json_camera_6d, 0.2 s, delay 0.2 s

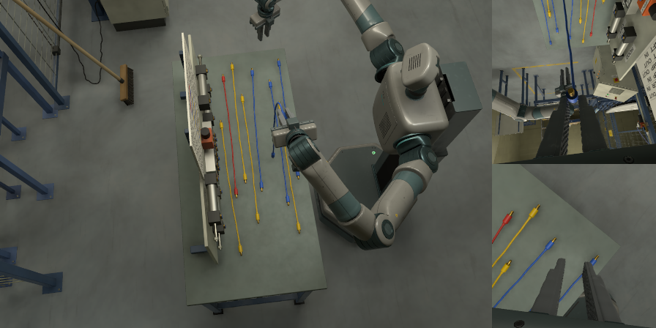R 79 -582 1994, -1 31 95, 80 -56 20, 27. L 122 -164 1422, -15 -53 83, -98 21 -4, 14. Base. Camera 2715, -4 -38 -93
{"right": {"position": [0.079, -0.582, 1.994], "rotation": [-0.594, -0.767, 0.245, 0.805, -0.561, 0.195], "gripper": 0.027}, "left": {"position": [0.122, -0.164, 1.422], "rotation": [0.150, 0.822, 0.550, -0.978, 0.206, -0.041], "gripper": 0.014}, "base": [0.000, 0.000, 0.000]}

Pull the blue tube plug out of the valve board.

{"right": {"position": [0.078, -0.582, 1.994], "rotation": [-0.594, -0.766, 0.245, 0.805, -0.561, 0.195], "gripper": 0.027}, "left": {"position": [0.106, -0.227, 1.470], "rotation": [0.147, 0.818, 0.556, -0.977, 0.207, -0.046], "gripper": 0.000}, "base": [0.000, 0.000, 0.000]}
